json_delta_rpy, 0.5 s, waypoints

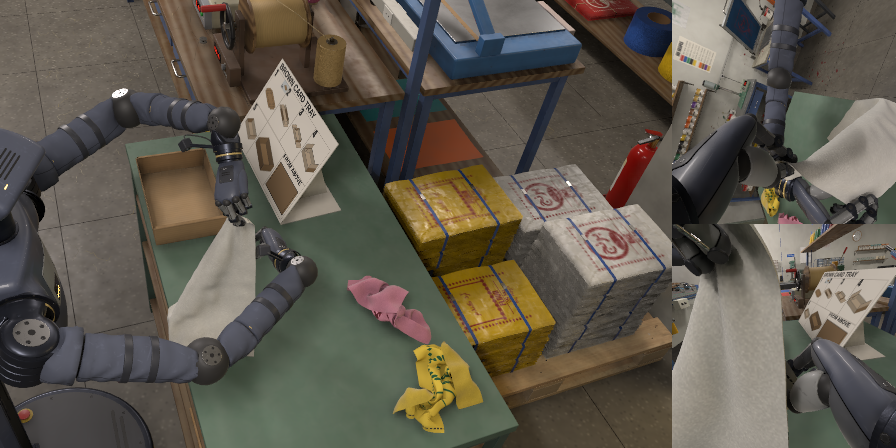R 564 68 966, -57 45 -69, 40 88 26, 0, tips 15 36 126, 24 48 125, 7 50 127, -10 41 66, -21 39 59. L 532 20 1128, 29 -25 -92, 46 88 -9, 0, tips 13 -38 125, 24 -46 124, 6 -49 126, -10 -43 56, -22 -42 51. Base. Camera 226 -1037 2270, 33 62 -72, 93 -36 11

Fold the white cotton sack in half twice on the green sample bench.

{"right": {"thumb": {"thumb_x": 3.6, "thumb_y": 27.9, "thumb_z": -11.4}, "index": {"index_x": -4.6, "index_y": -12.0, "index_z": -5.0}, "middle": {"middle_x": -2.2, "middle_y": -12.9, "middle_z": -7.7}, "ring": {"ring_x": 0.0, "ring_y": 0.0, "ring_z": -3.8}, "little": {"little_x": 0.0, "little_y": 0.0, "little_z": -3.0}}, "left": {"position": {"x": 0.0, "y": -0.1, "z": 0.1}, "thumb": {"thumb_x": 5.2, "thumb_y": -28.1, "thumb_z": -11.5}, "index": {"index_x": -3.8, "index_y": 9.0, "index_z": -4.0}, "middle": {"middle_x": -1.7, "middle_y": 13.1, "middle_z": -6.8}, "ring": {"ring_x": -0.2, "ring_y": 0.5, "ring_z": 0.3}, "little": {"little_x": 0.5, "little_y": 0.5, "little_z": 0.3}}}
